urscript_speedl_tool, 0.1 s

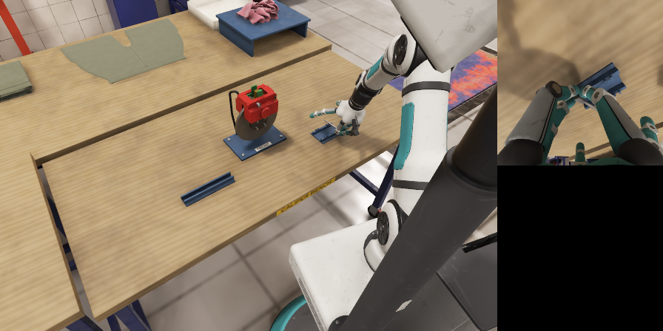R 334 852 957, -16 96 22, -53 -28 80, 151, tips 0 -17 147, 10 -4 148, 69 94 130, -69 95 130, -15 -3 151. Base. Camera 892, -1 74 67, 100 2 0

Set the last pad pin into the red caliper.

speedl(in_tool([0.009, 0.007, -0.056, 0.00, 0.00, 0.00]), a=5)
rq_move(11)
set_thumb([0.000, 0.000, 0.000])
set_index([0.000, 0.000, 0.000])
set_middle([0.000, 0.000, 0.000])
set_ring([0.000, 0.000, 0.000])
set_little([0.000, 0.000, 0.000])
set_base([0.000, 0.000, 0.00])
